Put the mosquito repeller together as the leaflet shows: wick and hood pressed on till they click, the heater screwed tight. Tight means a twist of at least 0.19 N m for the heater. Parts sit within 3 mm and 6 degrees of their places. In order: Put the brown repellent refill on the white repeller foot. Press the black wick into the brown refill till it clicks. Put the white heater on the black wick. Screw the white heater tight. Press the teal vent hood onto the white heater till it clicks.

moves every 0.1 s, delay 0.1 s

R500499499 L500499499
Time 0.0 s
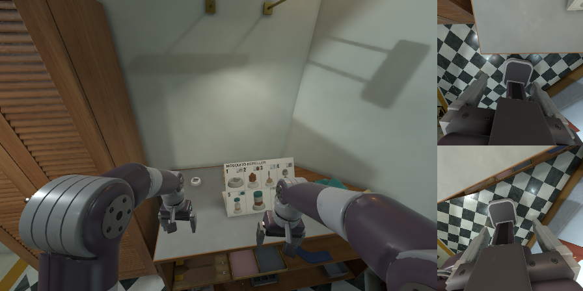C531 R542634320500600499600500494094e546544259 L462646340500600500600500495094e455548285 E503531

R500497499 L500497499
R500491499e500491500 L500490499e500491500
R500482499e500482501 L500482500e500482501
R500475499e500477500 L500475499e500477500
R500472499e500476498 L500472499e500477497
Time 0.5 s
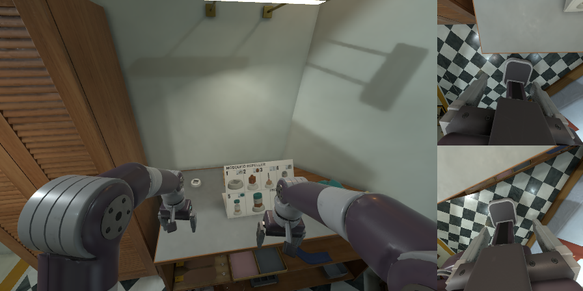C531 R542633320500600499600500494094e546544259 L462646341500600500600500495094e455548284 E503531

R500474499e500477499 L500474499e500477498
R500477499e500478501 L500477499e500477500
R500478500e500478501 L500479499e500478501
R500481500e500479501 L500480500e500478502
R500488499e500483503 L500487500e500483504
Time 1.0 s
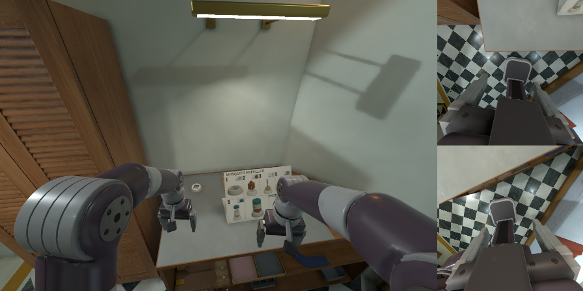C531 R542633320500600499600500494094e546544259 L462645341500600500600500495094e455548284 E503531

hold
hold
hold
hold
hold
B500500498
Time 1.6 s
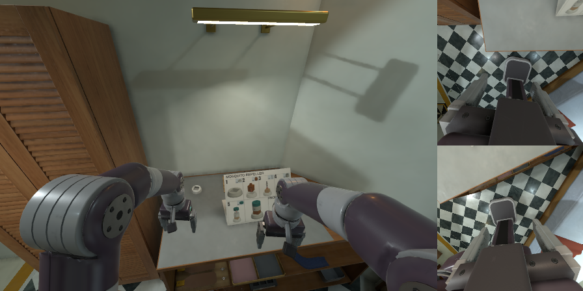C531 R542634320500600499600500494094e546544259 L462646341500600500600500495094e455548285 E503531

B502500490
B505501478
R500499500 B507501465
B509501453
B511502443
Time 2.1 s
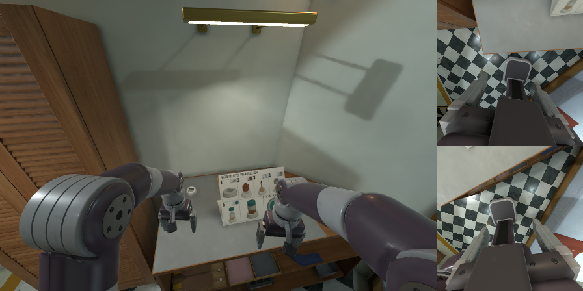C531 R542634320500600499600500494094e547544259 L462646341500600500600500495094e456548287 E503531

B513502434
B514502428
B515502424
B515502420
B515501421
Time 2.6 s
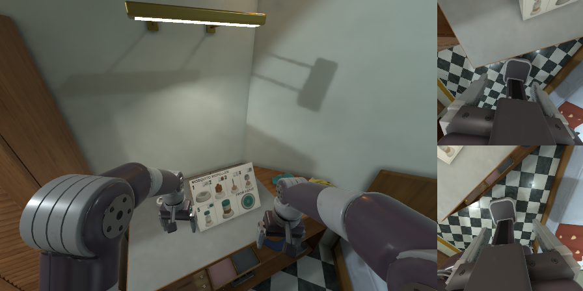C531 R542634320500600499600500494094e547544259 L462646341500600500600500495094e457548287 E503531

B515502423
B514502427
B513502432
B512501441
B510501451
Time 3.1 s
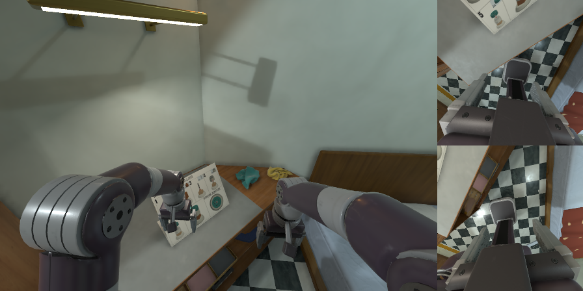C531 R542634320500600499600500494094e547544259 L462646341500600499600500495094e456548286 E503531

B507501462
L500499498 B505501474
B503501487
B501501492
B502504487
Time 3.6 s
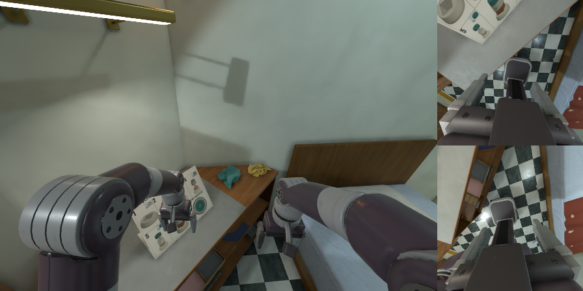C531 R542634320500600499600500494094e546544259 L462646340500600499600500495094e455548285 E503531

B504507474
B507510461
B509513450
B510515440
B512517432
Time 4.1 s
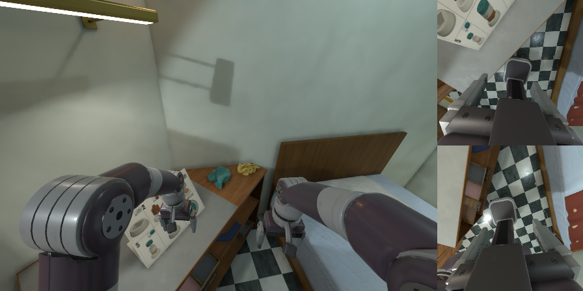C531 R542634320500600499600500494094e546544259 L462646341500600500600500495094e455548287 E503531

B513519426
B514520422
B514520420
B514519421
B513519424
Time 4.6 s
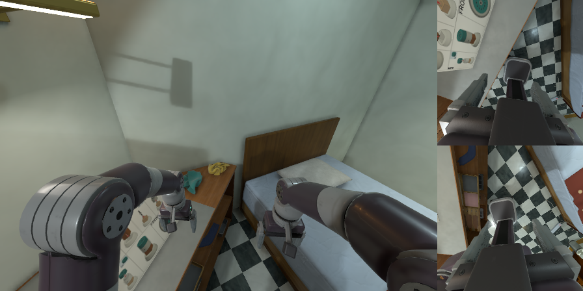C531 R542634320500600499600500494094e546544259 L462646341500600500600500495094e456548287 E503531

B512518431
B511516438
B509513447
B507511458
B505508470
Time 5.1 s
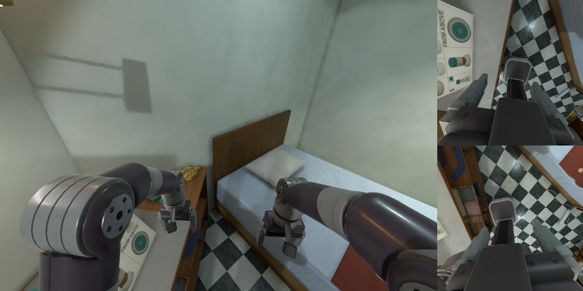C531 R542634320500600499600500494094e547544259 L463647340500600499600500495094e456548285 E503531

B503504483
hold
hold
hold
hold
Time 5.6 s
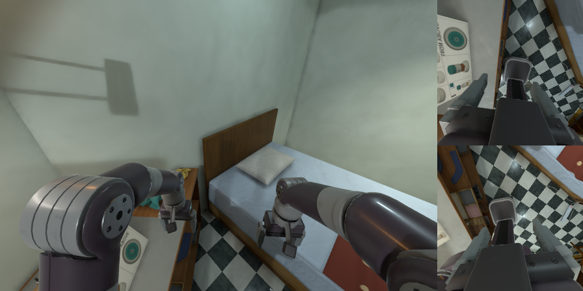C531 R542634320500600499600500494094e546544259 L462646341500600500600500495094e455548285 E503531

hold
E501500
E513502
E538506
E570512
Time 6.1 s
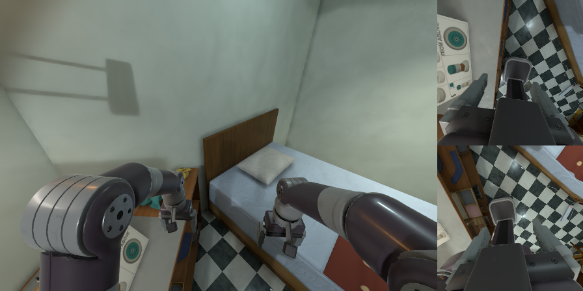C531 R544634319500600499600500492094e547544258 L465646341500600500600500492094e457548286 E505531

E603517
E630522
E648525
E655526
E651525
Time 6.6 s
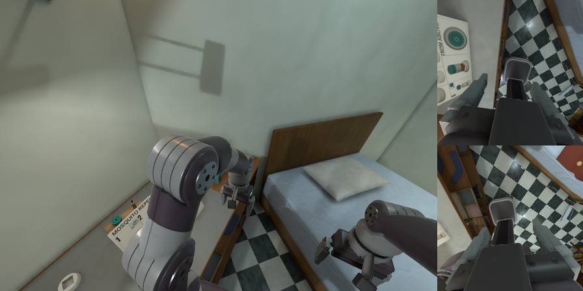C537 R587632277500600499578500437094e555541226 L534644341500600500578500437094e496546300 E539537

E636523
E612519
E579513
hold
hold
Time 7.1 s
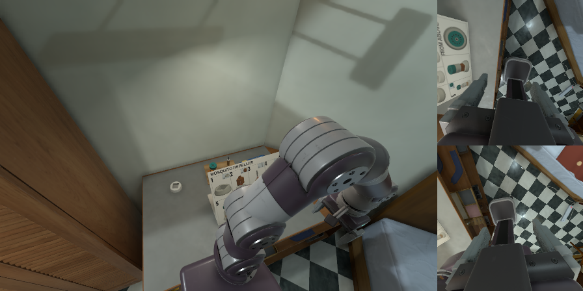C542 R598630217499600500526500403094e542539193 L593642299500600500526500404094e537544288 E575543

hold
hold
hold
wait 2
L489501514501495500500
L478502529502489500500
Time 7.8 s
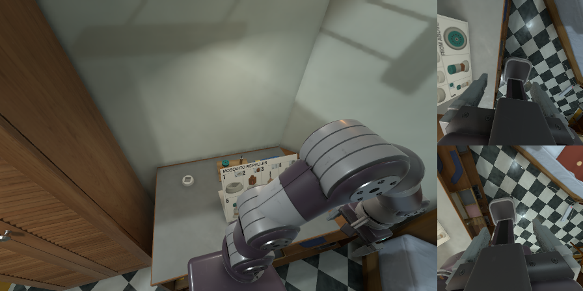C543 R597630212499600500522500402094e540539192 L595642295500600500523500403094e539543287 E577543

L470501538502486500500
L466500542503484500500
L465501543503484499500
L465502543503484500500
L466503543504483500500
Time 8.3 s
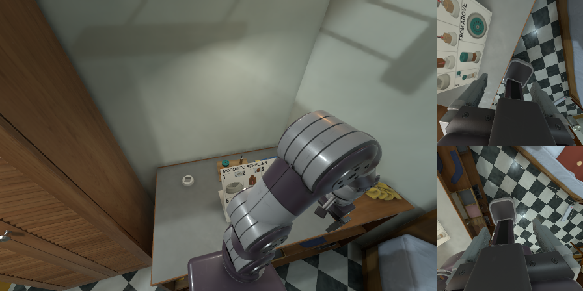C543 R597630212499600500522500402094e540539192 L579643316501600503548502412094e530542290 E577543

L466503544504483500500
L465502544504484500500
L465500544504484500500
L465501544504483499500
L464502544504483499500
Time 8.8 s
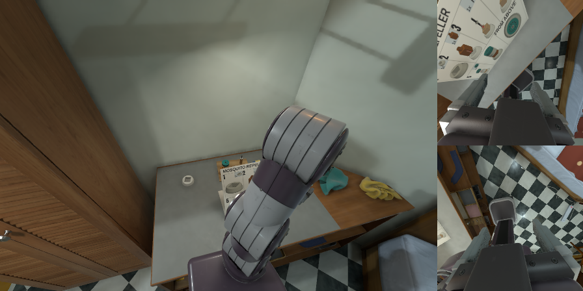C543 R597630212499600500522500402094e540539192 L562645339501600507571505430094e527542295 E577543

L464502545504484500500
L465501546504484500500
L465501545504483499500
L465501543504483499500
L466501543504484499500
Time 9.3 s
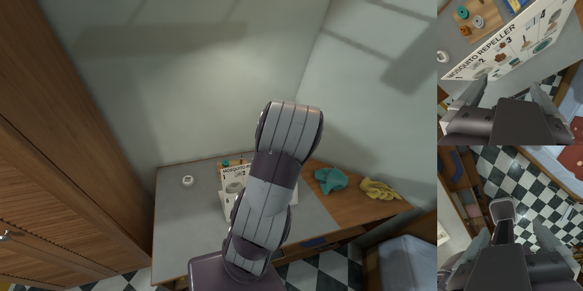C543 R597630212499600500522500402094e540539191 L544646362501599512589505455094e524545306 E577543

L467501544504484498500
L468501544504483498500
L467501544504483498500
L468501543504484498500
L469501541503485498500
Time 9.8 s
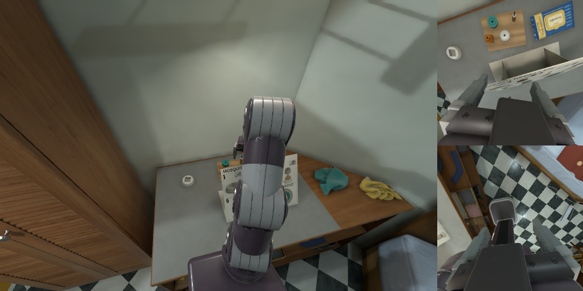C543 R597630212499600500522500402094e540539191 L527647385501598517599502483094e520550320 E577543

L473501534503487498500
L480500525503490499500
L489498513
L496498503
hold
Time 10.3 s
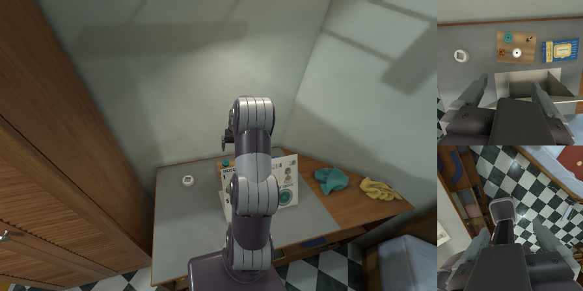C543 R597629212500600500522500402094e541539191 L517647399500598520600500500094e517554327 E577543

hold
hold
hold
hold
hold
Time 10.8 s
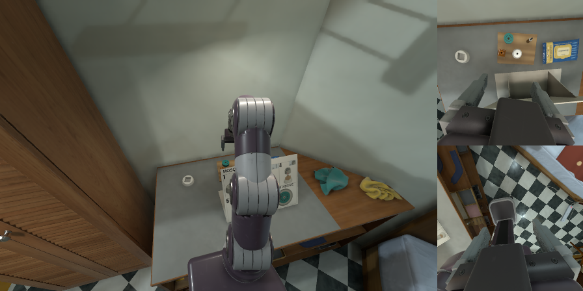C543 R597629212500600500522500402094e541539191 L517648399500598521600500500094e517554327 E577543

L501498498
L501498498
L500498498
hold
hold
L497514503498500500495
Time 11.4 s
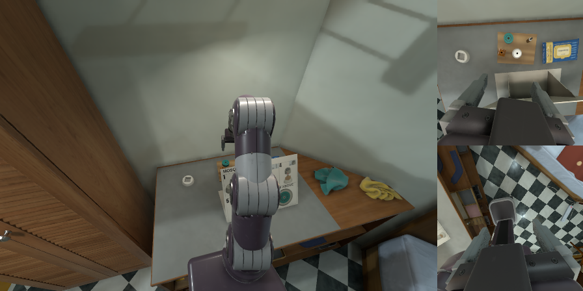C543 R597629212500600500522500402094e541539191 L517647398500598521600500500094e517554327 E577543

L494530508497500500488
L490543512496501500500
L487547514495501500493
L487549514495501500500
L488549513495501500492
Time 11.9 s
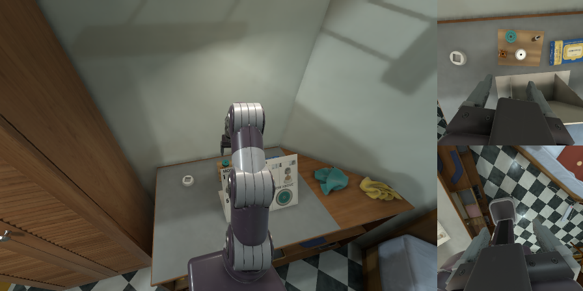C543 R597629212500600500522500402094e541539191 L512666404500599513600500499075e514569342 E577543

L488550514495501500500
L488550515495501500493
L488550515495501501500
L489547513495501501500
L491538510497501500500
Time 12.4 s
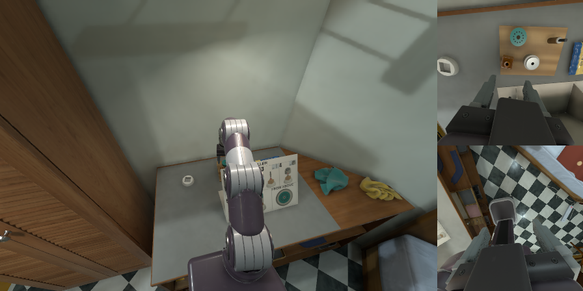C543 R597629212500600500522500402094e541539191 L506692412500600502600500497060e510595357 E577543

L494526506
L497513502
L500504500
hold
hold
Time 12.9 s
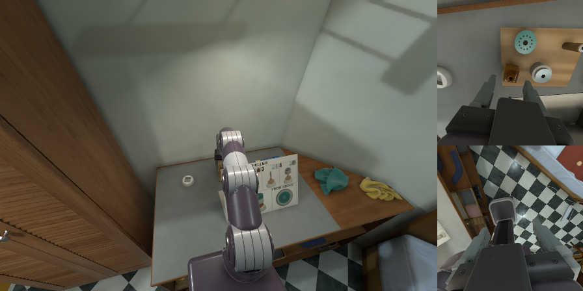C543 R597629212500600500522500402094e541539191 L504702414501600500600499496060e509602359 E577543

hold
hold
L500507499500502501492
L501515499500503501500
L501519499
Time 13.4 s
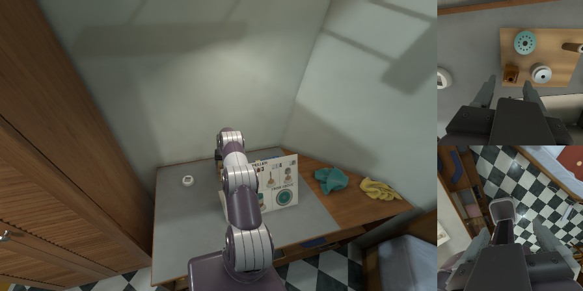C543 R597629212500600500522500402094e541539191 L504704414500600500600500494052e510605360 E577543

L501519500500501500500
L500518499
L500515498
L500508498
hold
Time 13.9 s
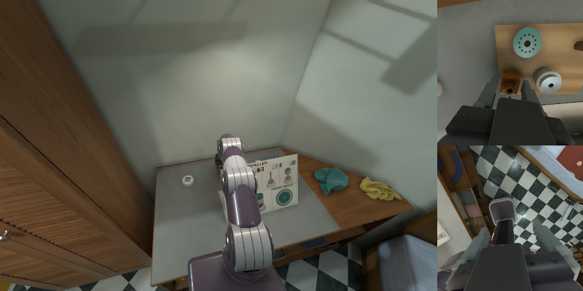C543 R597629212500600500522500402094e541539191 L505714414500600499600500493052e509612360 E577543

hold
L500499499500500500496
hold
hold
hold
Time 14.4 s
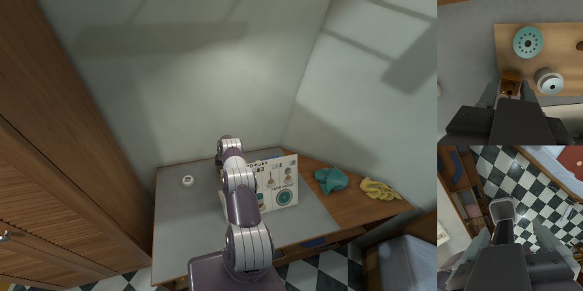C543 R597629212500600500522500402094e541539191 L505714414500600499600500493048e509613360 E577543

L500499499501500500467
hold
L500499499500500500500
hold
hold
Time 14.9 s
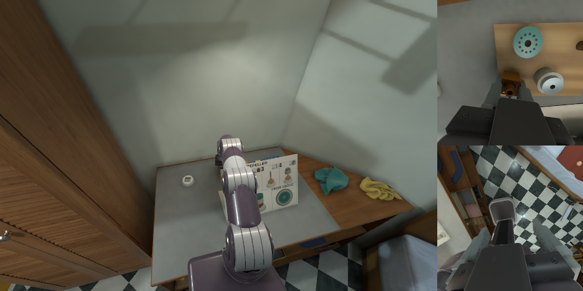C543 R597629212500600500522500402094e541539191 L505714414500600500600500493035e509613360 E577543

hold
L488493496
L474488492
L459486489
L450488486500499500500
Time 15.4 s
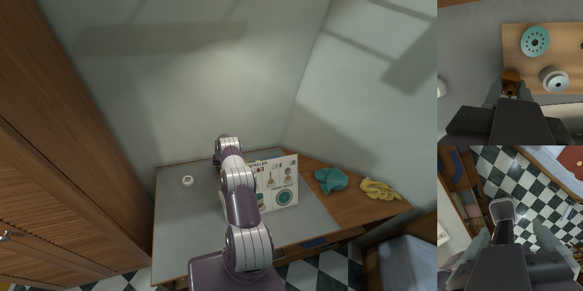C543 R597630212499600500522500402094e540539191 L497711412500600500600500493035e503608359 E577543

L446491485
L446494486
L448496486499499501500
L448497486
L449497485500499501500
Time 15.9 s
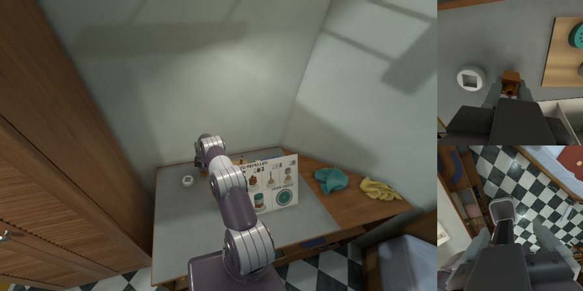C543 R597629212500600500522500402094e541539191 L470708405500600500600500495035e487607354 E577543

L451498484
L461499487
L473500491
L486499496
hold
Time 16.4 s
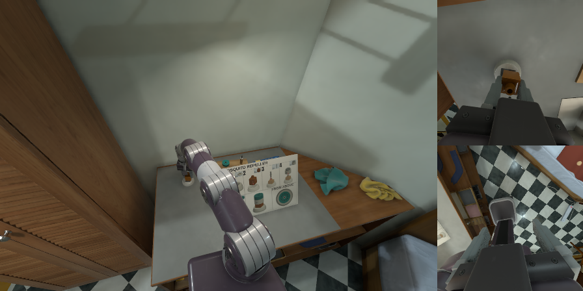C543 R598629212500600500522500402094e541539191 L450708399500600500600500495035e478611350 E577543

L501499499
hold
hold
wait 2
L501499500
L502501500500499500500
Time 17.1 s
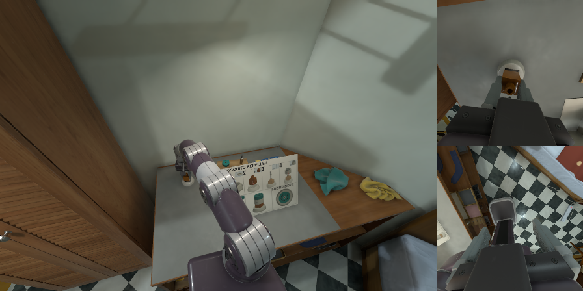C543 R598629212500600500522500402094e541539191 L449708399500600500600500495035e478611350 E577543

L502503500
L501503499
L501503498
L501503498
L501503498
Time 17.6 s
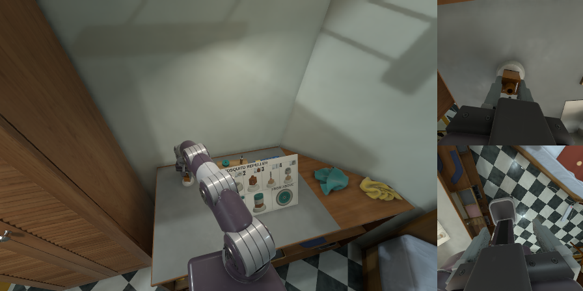C543 R597629212500600500522500402094e541539191 L449710399500600499600500496035e478612350 E577543

L500503498
L500503498
L500504498
L500504498
L500504499
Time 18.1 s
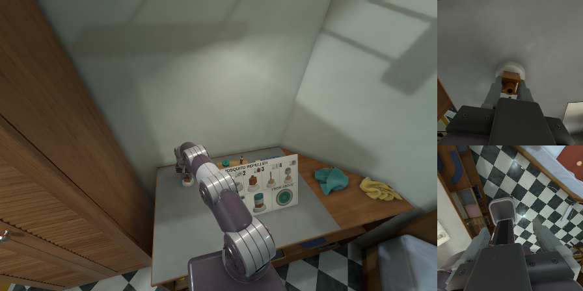C543 R597629212500600500522500402094e541539191 L449713399500600500600500496035e477614350 E577543

L501504499
L501504499
L501499499
hold
hold
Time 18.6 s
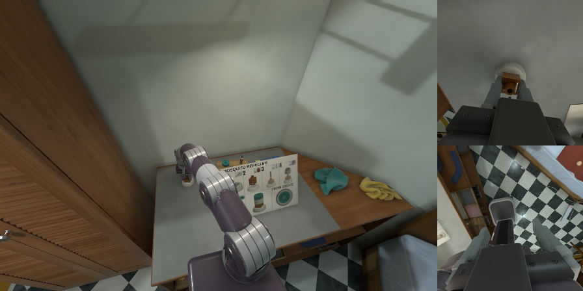C543 R597630212500600500522500402094e541539191 L449714399500600500600500496035e477615351 E577543

hold
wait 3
L501498499
L501496499
L500498499
L501501499
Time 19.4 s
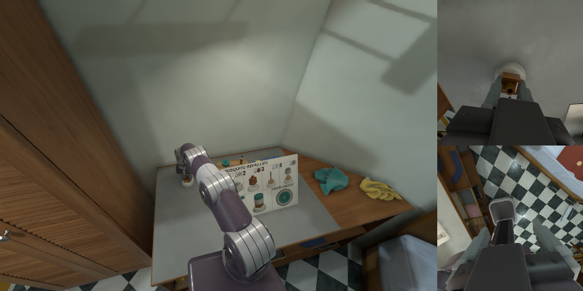C543 R597629212500600500522500402094e541539191 L449713399500600500600500496035e477615350 E577543

L501504499
L501499499
hold
hold
hold
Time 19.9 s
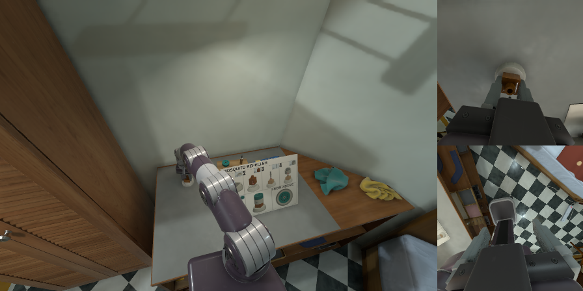C543 R597629212500600500522500402094e541539191 L449714399500600499600500496035e477615350 E577543

hold
hold
L501499500500500500515
hold
hold
L500491499
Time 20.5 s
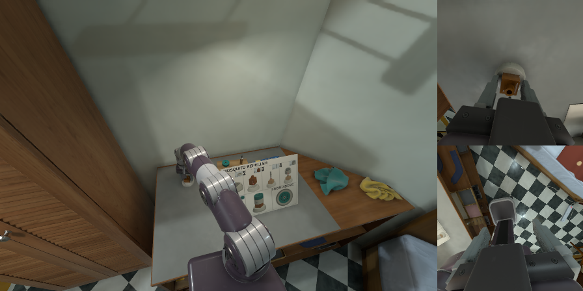C543 R597629212500600500522500402094e541539191 L449714399500600499600500496050e477615350 E577543

L500480499
L502473500501500500500
L505471503
L513477506501500500500
L524485509502500499500
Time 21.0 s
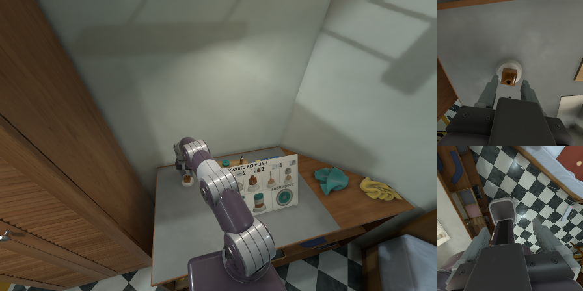C543 R598629212500600500522500402094e541539191 L451703400500600501600500496050e479605350 E577543

L535491514503501499500
L543493518504502499500
L550494520504502499500
L554495518504502499500
L554495518504502499500
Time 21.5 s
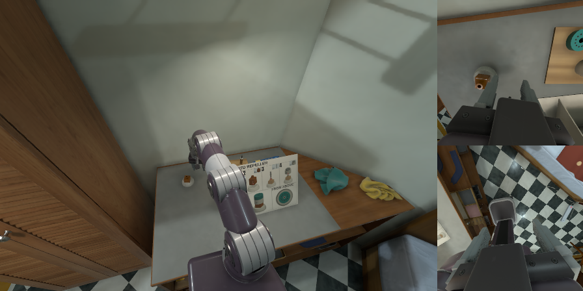C543 R597629212500600500522500402094e541539191 L474699410501600507600500493050e492599354 E577543

L552495519504502499494
L552496520504501499500
L552496523504501499500
L552496523504502499500
L553496522504502499500
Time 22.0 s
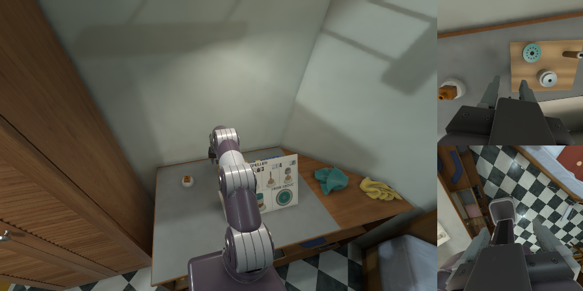C543 R597629212500600500522500402094e541539191 L501698421502599514600499491044e507599357 E577543

L553495522505502499500
L551494522505502499500
L549495522505502499500
L549497522505502499500
L543499518504501500500
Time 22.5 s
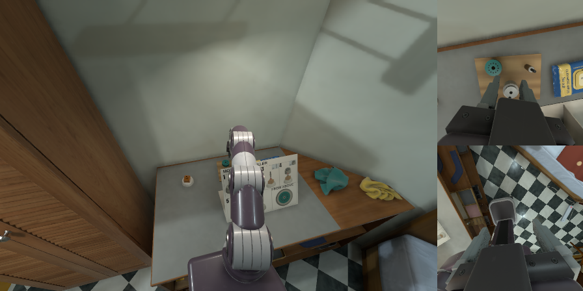C543 R597629212500600500522500402094e540539191 L528696433503598521599499487044e522605360 E577543

L533501513503501500500
L519501507
L508500502501500499500
hold
L499499499
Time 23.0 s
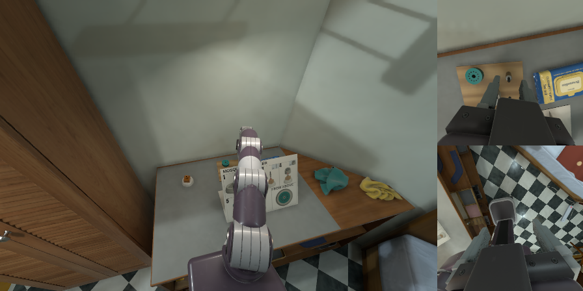C543 R597630212499600500522500402094e540539191 L538697437503597524599500487044e527611360 E577543

hold
hold
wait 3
L498498499
hold
hold
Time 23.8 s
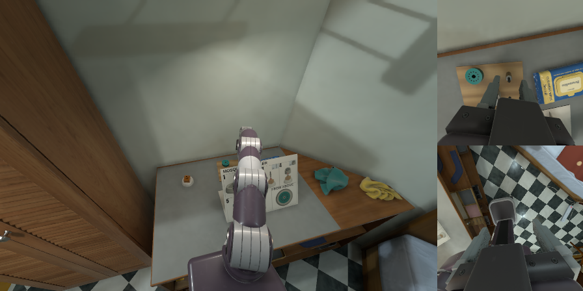C543 R597630212499600500522500402094e540539191 L537697437504597524599500487044e527611360 E577543

L500500499500500500480
L499508499
L498516500
L499520500
L500518500
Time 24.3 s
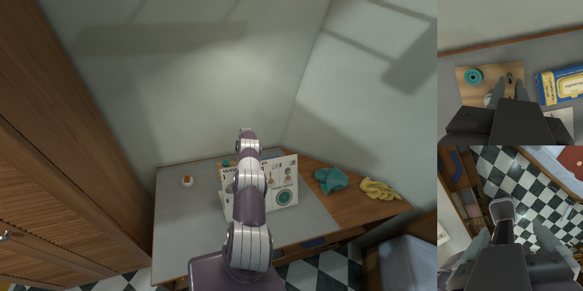C543 R597630212499600500522500402094e540539191 L537701437504597523599500487024e527617361 E577543

L500510499
L500503498
hold
L500498499500500500496
hold
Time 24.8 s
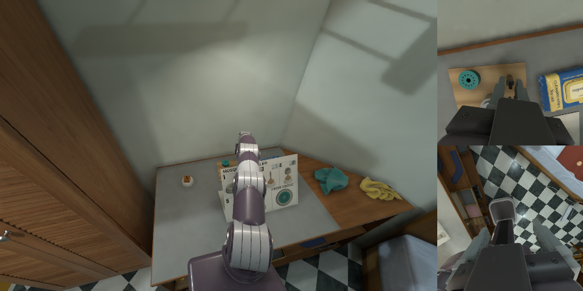C543 R597630212499600500522500402094e540539191 L537706437504597524599500487023e527620361 E577543

L499499499
hold
L500499498500500500480
hold
hold
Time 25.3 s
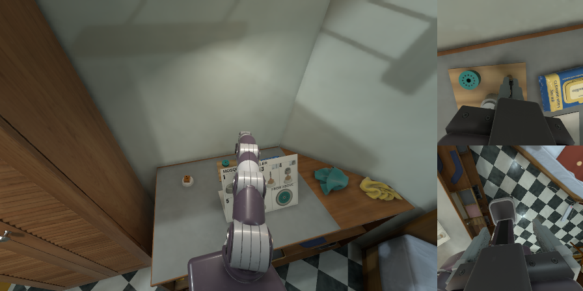C543 R597630212499600500522500402094e540539191 L537705437504597523599500487005e527620361 E577543

hold
hold
hold
L499488499
L499476499
L499467498
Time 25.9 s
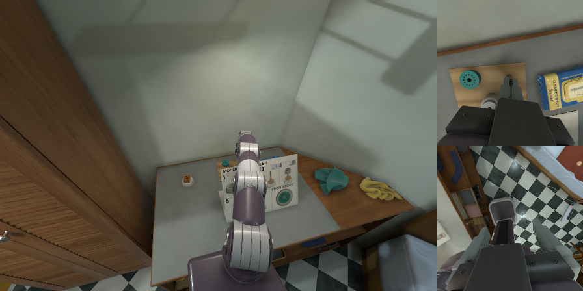C543 R597630212499600500522500402094e540539191 L537701437504597524599500487005e527615361 E577543

L498466496
L494467495500499500500
L489471495500497500500
L481480491499496500500
L472488486499496500500
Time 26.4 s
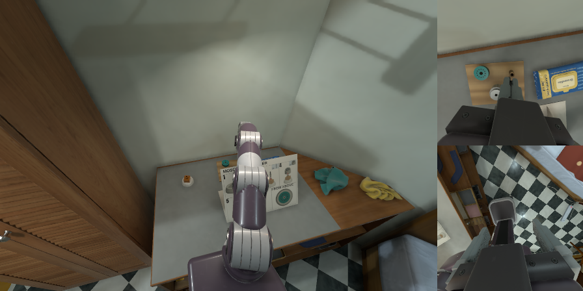C543 R597630212499600500522500402094e540539191 L532687435503597524600500490005e524600359 E577543

L462494482499494500500
L454497478499492500500
L449500477500492501500
L448502477500492501500
L448503477499493500500
